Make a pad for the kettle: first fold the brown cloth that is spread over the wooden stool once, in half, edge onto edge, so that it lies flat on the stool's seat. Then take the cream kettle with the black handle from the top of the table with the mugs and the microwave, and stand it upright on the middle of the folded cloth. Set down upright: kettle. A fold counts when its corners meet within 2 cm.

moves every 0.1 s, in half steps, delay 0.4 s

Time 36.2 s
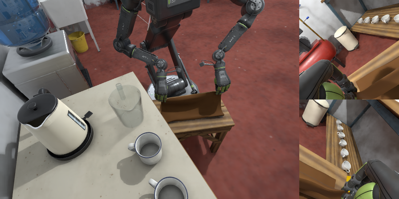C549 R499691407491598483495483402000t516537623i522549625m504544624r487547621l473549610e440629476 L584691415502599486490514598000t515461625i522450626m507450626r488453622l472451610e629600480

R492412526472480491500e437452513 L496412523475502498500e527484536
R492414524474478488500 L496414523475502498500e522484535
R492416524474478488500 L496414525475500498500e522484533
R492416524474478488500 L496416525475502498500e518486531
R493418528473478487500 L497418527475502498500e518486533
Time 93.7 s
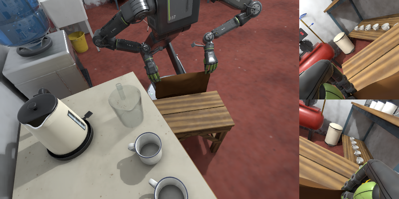C549 R494690448526595482508479403000t516539625i522551626m506547625r488547622l472549609e408619481 L576690457496598482494518598000t516468624i521454624m504454625r488453622l473451609e646616510

R514510428503508516500 L511510423500500498500e486496456
R514512430501508514500 L511510425e482498456
R512516431500508512500 L511516427500498498500e480502459
R511522435497506509500 L512522429498498498500e479506463
R510526441495502507500 L510526433496500499500
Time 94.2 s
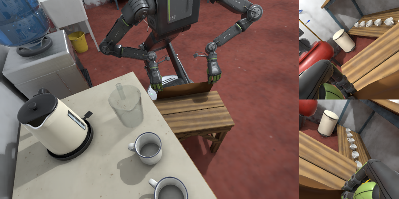C549 R496697431512598484503484401000t516540625i522551626m506547625r488547622l472549609e416631477 L579697438499599484494516599000t516468624i521454624m504454625r488453622l473451609e642617498

R510530443495500505500 L511530437494500499500
R510532445494500503500 L509532439494500499500
R509534446494500503500e528518473 L510534441
R507534448494500501500e526514473 L509534446496500499500
R506532454 L505532450494500499500
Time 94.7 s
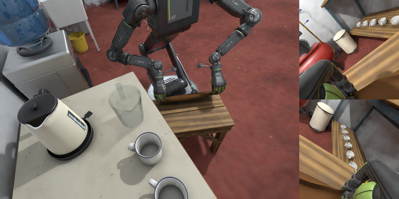C549 R499703413501598482500482402000t516540625i522551626m506547625r488547622l472549609e426641470 L582703418501598482493518598000t516468624i521454624m504454625r488453622l473451609e636618487

R505530460496498501500 L504530457
R504526465496498501500 L504528465496500501500e470516481
R503520473 L505520473
R503514481498498500500 L503512481
R501506492 L500506490498500500500
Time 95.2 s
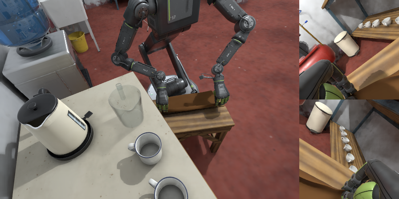C549 R501713398500598478500478402000t516540625i522551626m506547625r488547622l472549609e434646463 L584713403501598478494522597000t516468624i521454624m504454625r488453622l473451609e627624480

R500500500
R500498502 L500498502
hold
hold
hold
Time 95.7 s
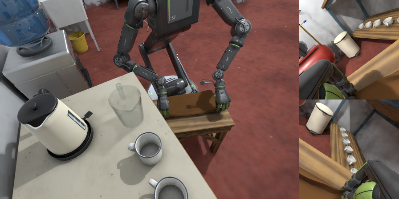C549 R502717393500597476502476403000t516540625i522551626m506547625r488547622l472549609e437648460 L585718397501597476493524597000t516468624i521454624m504454625r488453622l473451609e622627477

hold
R500496502 L500496502
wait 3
R500500498502502500500 L500500498502500500500
R501504482512504500500 L499504486514500499500
R502506465524504500500 L499508474529500501500
R503506459530504499500 L503506469535500502500
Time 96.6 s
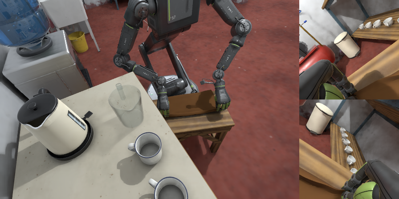C549 R502717393500597476502476403000t516540625i522551626m506547625r488547622l472549609e437648460 L585717397501597476493524597000t516468624i521454624m504454625r488453622l473451609e622627477

R503506461528504499500 L501504471535500502500e456458437
R504502475518502501500 L500500480523500502500
R501498492508500501500
hold
hold
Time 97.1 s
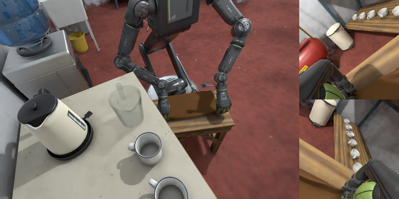C549 R502719387500600492498491400000t516540625i522551626m506547625r488547622l472549609e440647453 L585719393500600494494506600000t516468624i521454624m504454625r488453622l473451609e617621467

hold
hold
R500500502 L500500502
R501500504t503533483i497481491m499494496r500503500l499503500 L499502504t503469486i498514493m500505496r500497500l499497500
R501500504t501511494i499497497m498507499r499510500l498511501 Lt501486496i500495501m500491500r499489501l499492501
